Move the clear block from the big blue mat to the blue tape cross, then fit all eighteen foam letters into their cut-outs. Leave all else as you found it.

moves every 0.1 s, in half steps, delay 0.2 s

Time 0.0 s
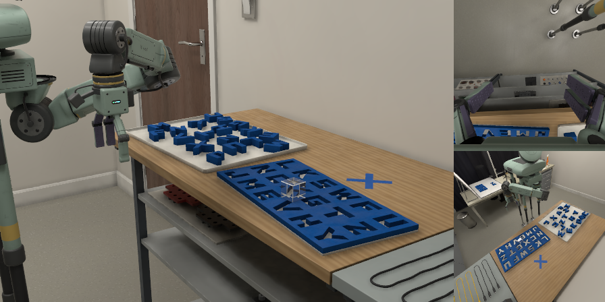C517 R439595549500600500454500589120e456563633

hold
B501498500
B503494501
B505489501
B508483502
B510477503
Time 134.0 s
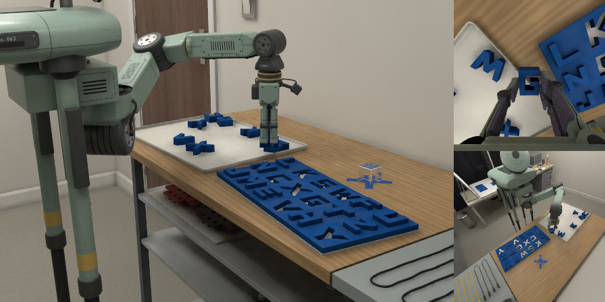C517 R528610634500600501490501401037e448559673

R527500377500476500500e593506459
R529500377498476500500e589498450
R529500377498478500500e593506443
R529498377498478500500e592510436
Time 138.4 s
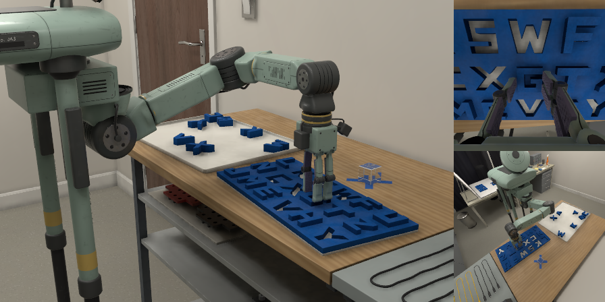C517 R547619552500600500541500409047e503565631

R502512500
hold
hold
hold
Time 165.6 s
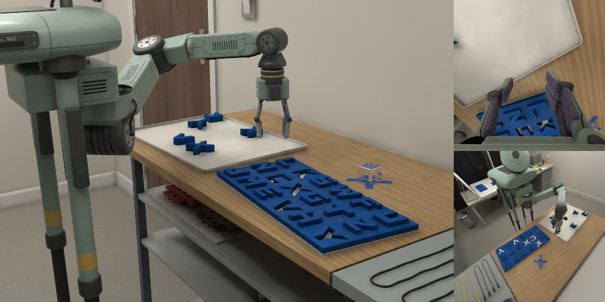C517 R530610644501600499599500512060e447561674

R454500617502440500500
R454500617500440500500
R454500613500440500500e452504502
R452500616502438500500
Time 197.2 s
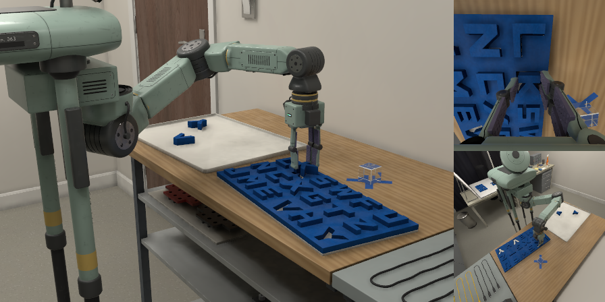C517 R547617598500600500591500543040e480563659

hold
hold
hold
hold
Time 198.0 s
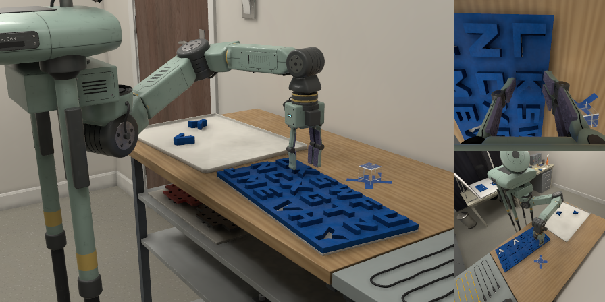C517 R547618598500600500590500543051e480563659

R501500504
R499500506
R497500503
R496500499
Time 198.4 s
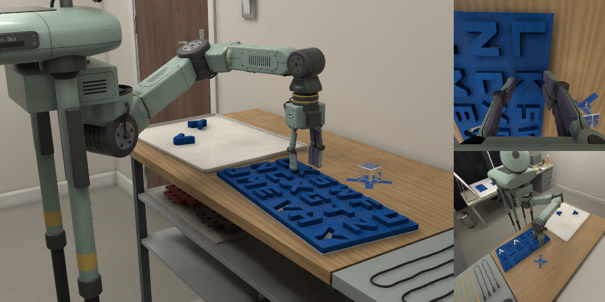C517 R547618598500600500590500543051e480563658

R497502497
R501502496
R503502497
R502506500
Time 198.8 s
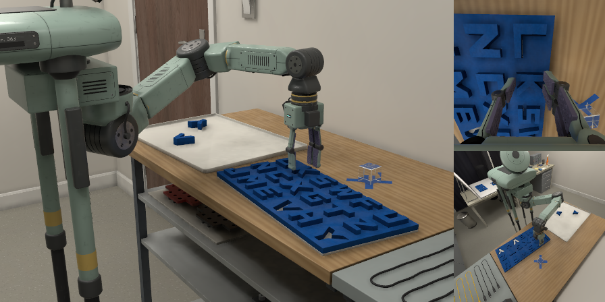C517 R547618598500600500590500543051e479563659

R502510502
R500512502
R500512502500500500509
hold
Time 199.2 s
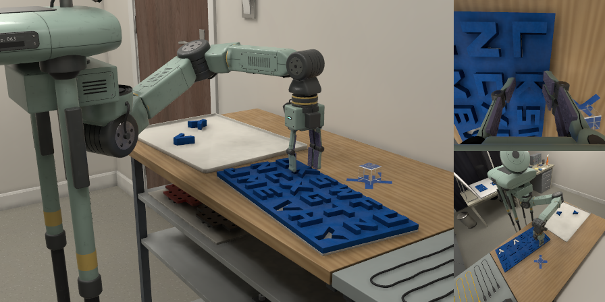C517 R547619598500600500590500543051e480563659

R500506500
hold
hold
hold
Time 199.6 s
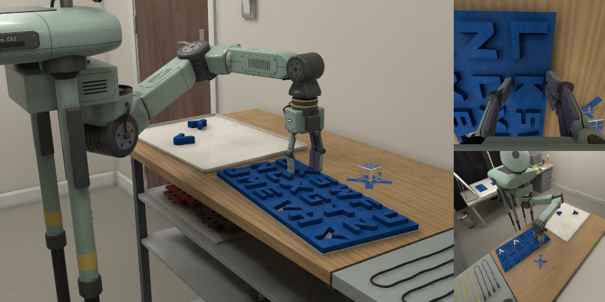C517 R547621599500600500590500543060e480564659

R500486500
R500474500
R495468505
R487468513500498500503
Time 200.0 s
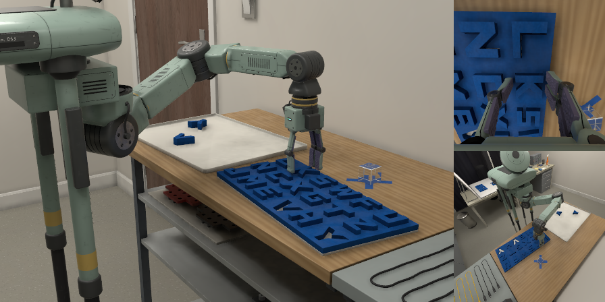C517 R547619598500600500590500543060e480563659

R468468532500496500500
R450470550500492500500
R429478570500490502500e417498549
R416488582500490502500e400508555
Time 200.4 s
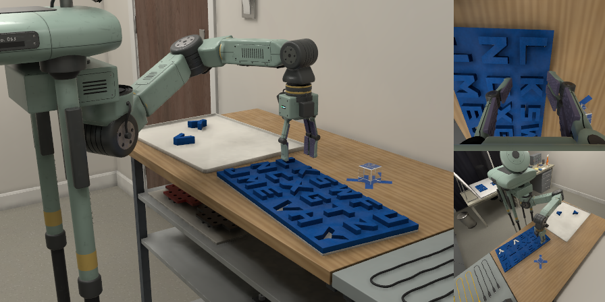C517 R544613602500600500590500544063e475560661

R411498589500490502500
R408500590500490502500
R409500588500490502500
R409502588500490502500e379524528
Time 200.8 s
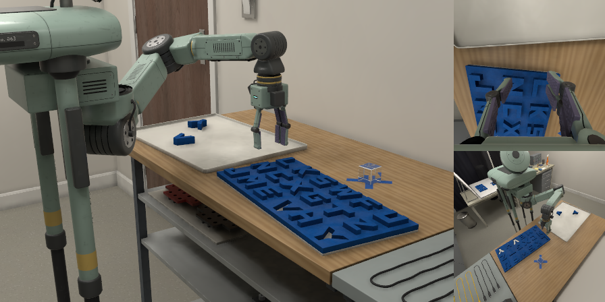C517 R525610620501600500586500551063e454560671

R411502589502490502500e383530519
R408502592502490502500e375522507
R408500590500490502500e370498487
R408500590500490502500e374498478
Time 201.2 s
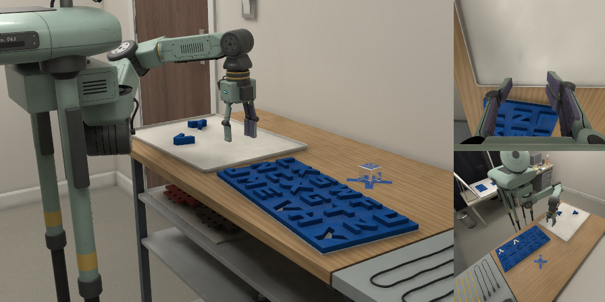C517 R505610639501600500582499557063e428565678

R413500587502490502500e390514478
R413500587502488502500e394508468
R408502590500488502500e395496456
R413502585500490500500
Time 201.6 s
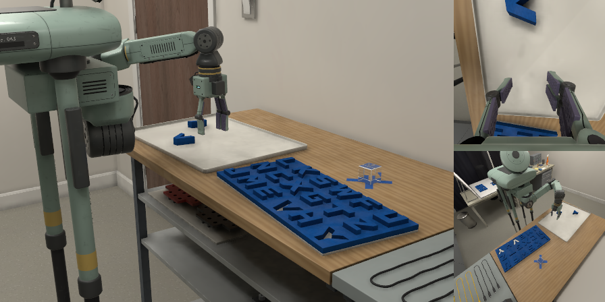C517 R486610658500600500577500564063e402567674

R427506572502492500500
R442512557502494502500
R463514539502496502500
R479512522e483494486
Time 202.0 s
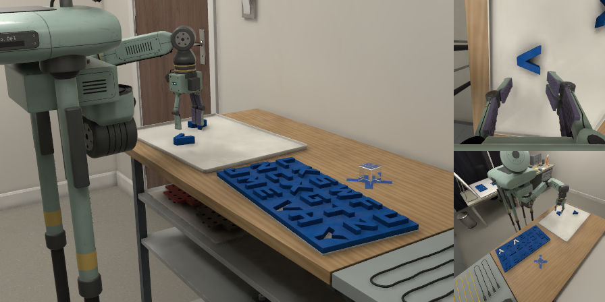C517 R470611673501600499573500569063e382569666

R492508508502498500500
hold
hold
hold
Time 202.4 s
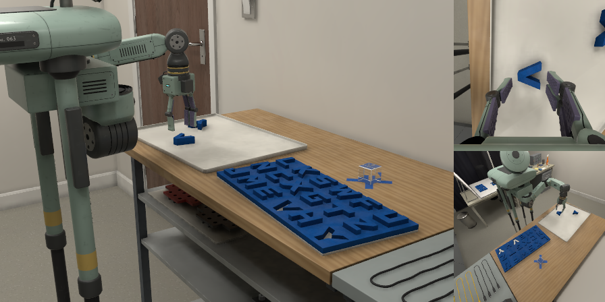C517 R465613679500600500571500570063e377569663

R500520500
R500540500
R500540500
R502528500
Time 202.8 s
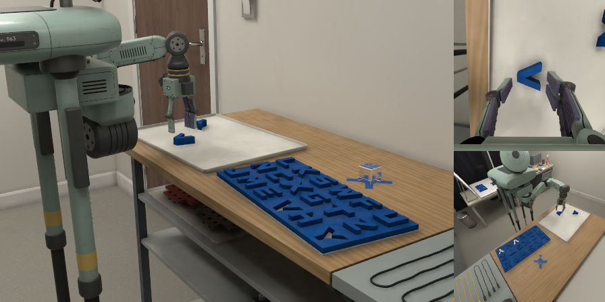C517 R465616679500600500571500570063e377570663

R500514500
hold
hold
R500498500500500500475
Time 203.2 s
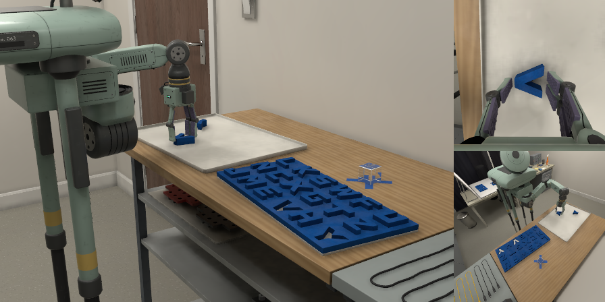C517 R465621679500600500571500570063e377573664

hold
R500500500
hold
hold
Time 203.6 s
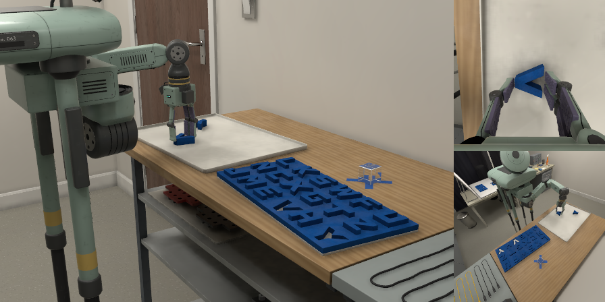C517 R465621679500600500571500570052e377573664

hold
hold
hold
R500502500
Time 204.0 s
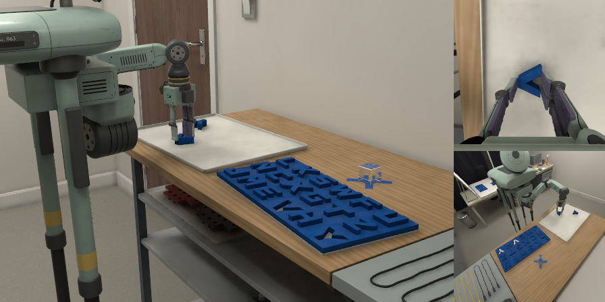C517 R465621679500600500571500570041e377573664

R500500500
R500494500
R500480500
R500468500
R500466500
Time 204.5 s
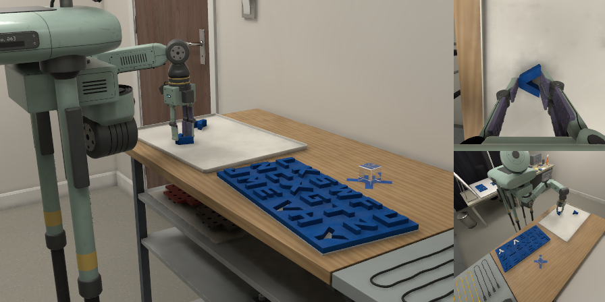C517 R465620679500600500571500570039e377572664

R500472500
R500486500
hold
hold
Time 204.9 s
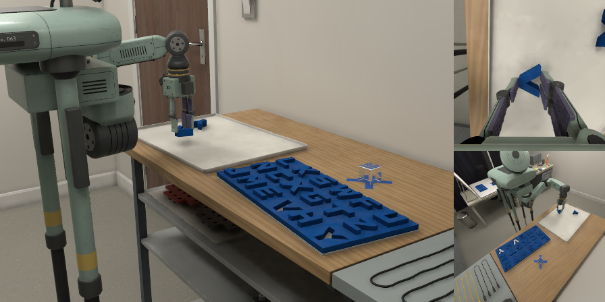C517 R465614679500600500571500570039e377569663

R503496495500510502500
R507492489500520502500
R511490480500534500500
R515490469498546500500
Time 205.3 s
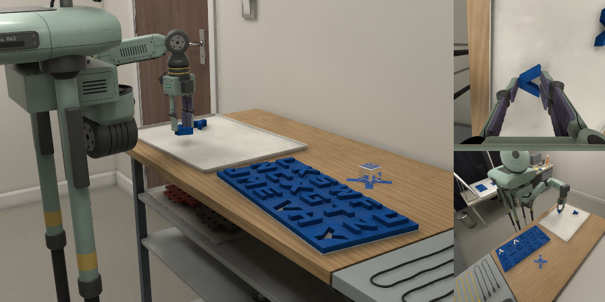C517 R465613679500600500573500568039e378569663

R519492459498558500500e514486503
R523494452500568500500e516482503
R524496448500572500500e523502515
R526498446500572500500e528514523
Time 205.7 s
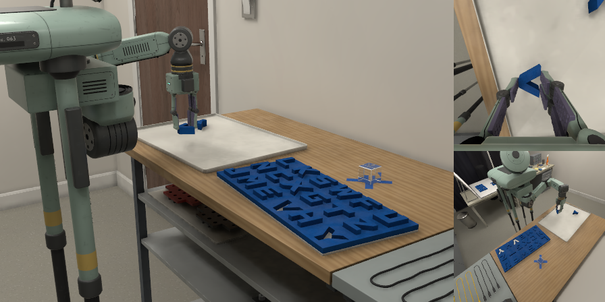C517 R468611673500600500591501542039e380568665

R526500448500572500500e524492512
R524500448498572500500e526488510
R526498448498572500500
R526500448498572500500
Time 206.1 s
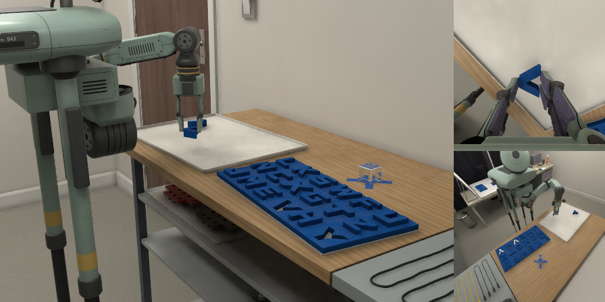C517 R473610661499600501599501489039e386568667

R526500448500572500500
R524500448500570500500e536490512
R524500448498572500500e537484508
R524500448498572500500
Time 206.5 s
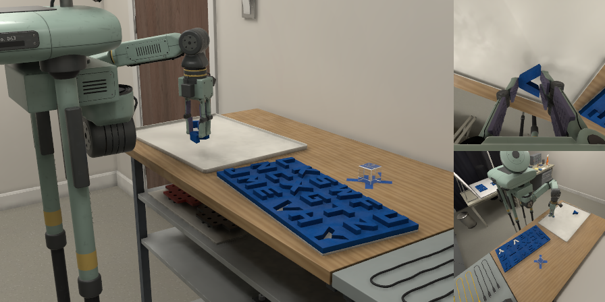C517 R479610650500600501580501439039e394569672

R525500450498570500500
R526502448500572500500
R526500448500572500500e553488510
R526500448500572500500e552482505
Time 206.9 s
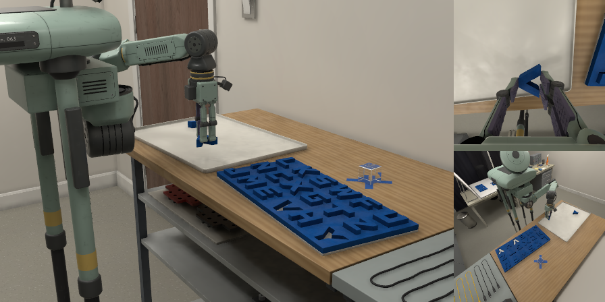C517 R484610639500600500537500407039e404568675

R524500448498570500500
R526500448498570500500
R526500448500572500500
R526500448500572500500e567496501
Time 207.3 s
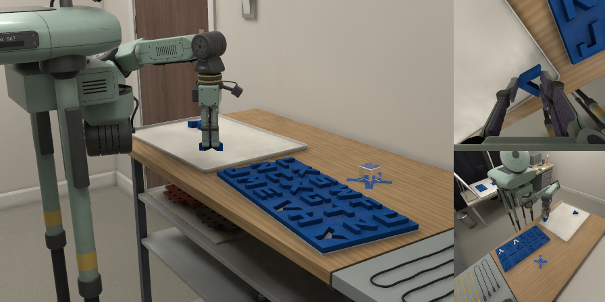C517 R489610629500600501491501400039e417567678

R523500450498570500500e557484492
R524500448498572500500e565496494
R526500448498572500500e575512496
R525500450498568500500
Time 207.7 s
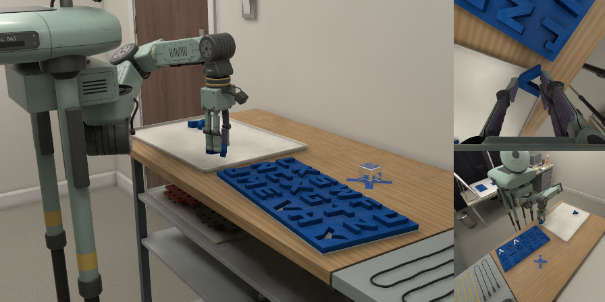C517 R495610617500600501436500423039e432567678

R515500469500542500500
R504500491500514500500
R500500500
hold
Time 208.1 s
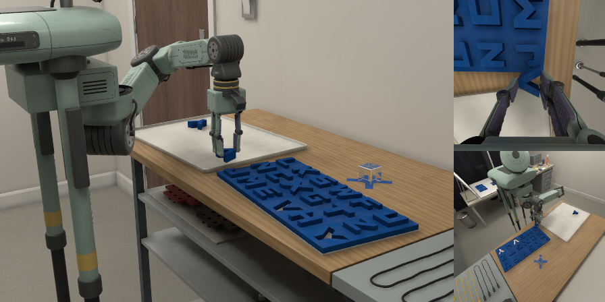C517 R500610608500600500410500457039e446569677

R501500496500504498500
R509500479500530498500
R519500459500558500500e547486484
R526502448500570502500e559480476
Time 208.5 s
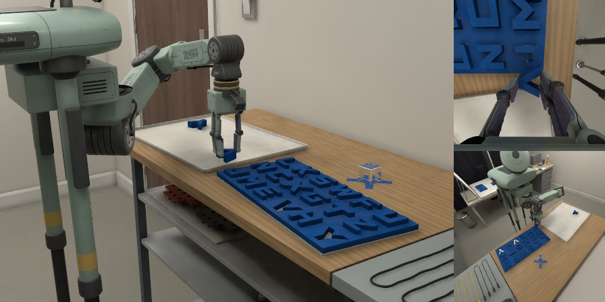C517 R500610607500600500408500460039e446569677

R526500446500572500500
R526500448500572500500
R526500448500574500500e574514471
R526500446498574500500e556490467
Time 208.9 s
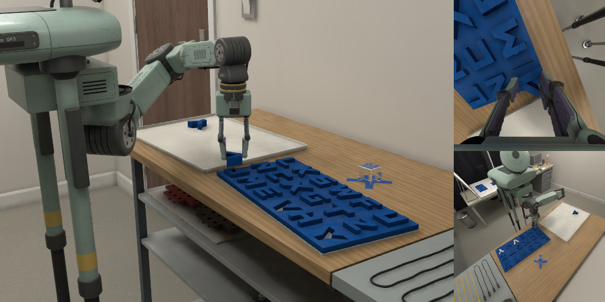C517 R504610597500600500400500506039e458568673

R526500446498572498500e553488465
R524500448500572498500e559504466
R524500448500574500500
R526500448498572500500e552500460
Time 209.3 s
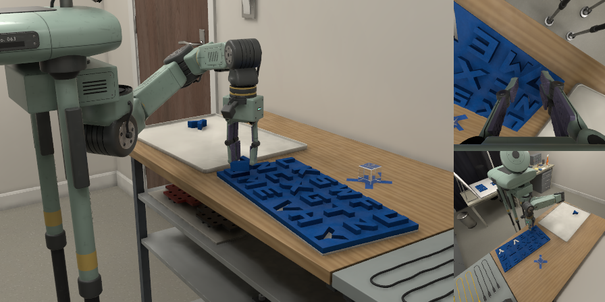C517 R510610586500600500417500556039e472568666

R526500448498570500500e542486460
R524500448500572500500e546496457
R524500446500574500500
R526500448498572500500e542502458
